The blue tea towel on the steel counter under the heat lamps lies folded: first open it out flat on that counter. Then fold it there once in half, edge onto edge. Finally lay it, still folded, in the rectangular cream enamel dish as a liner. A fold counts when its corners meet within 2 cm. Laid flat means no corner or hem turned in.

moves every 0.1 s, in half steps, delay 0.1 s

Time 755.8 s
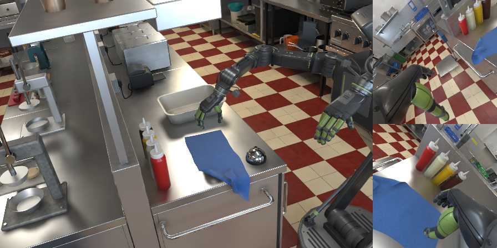C531 R508696572498600503407499464070t515504624i521589626m504589625r487590621l473589609e578650644 L598649467500600500595500531096t515512623i521394624m504394625r487393622l472396602e676637434

R479504598497506497500
R488502561497504499500
R498500519
R502498499
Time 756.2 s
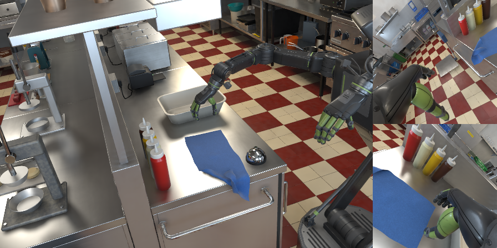C531 R502698594500600500405500469070t515504624i521589626m504589625r487590621l473589609e583652653 L598648468500600500595500531096t515512623i521394624m504394625r487393622l472396602e676637434

hold
hold
hold
hold
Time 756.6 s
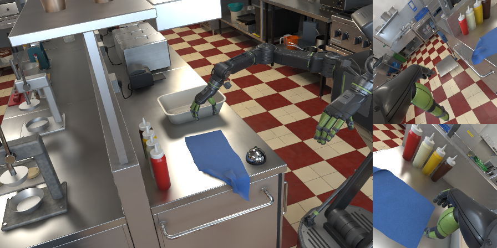C531 R502698593500600500405500469070t515504624i521589626m504589625r487590621l473589609e583652653 L598649467500600500595500531096t515512623i521394624m504394625r487393622l472396602e676637434

R504496498
hold
hold
hold
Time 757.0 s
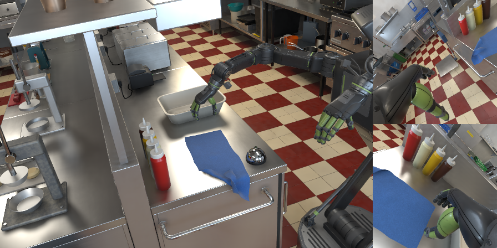C531 R502698593500600500405500469070t515504624i521589626m504589625r487590621l473589609e583652653 L598648467500600500595500531096t515512623i521394624m504394625r487393622l472396602e676637434

R504538498500506500500
R504576498499512503500
R505590497499514503500e497526497
R504578498499514503500
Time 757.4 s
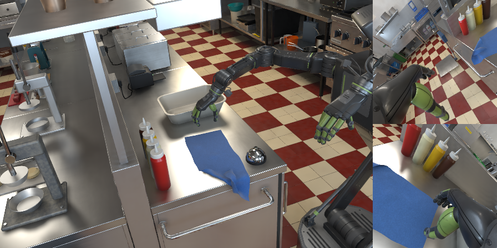C531 R503706593499600500404499473070t515504624i521589626m504589625r487590621l473589609e583655653 L598648467500600500595500531096t515512623i521394624m504394625r487393622l472396602e676637434

R505564497
R504556500
R503542501
R501534502
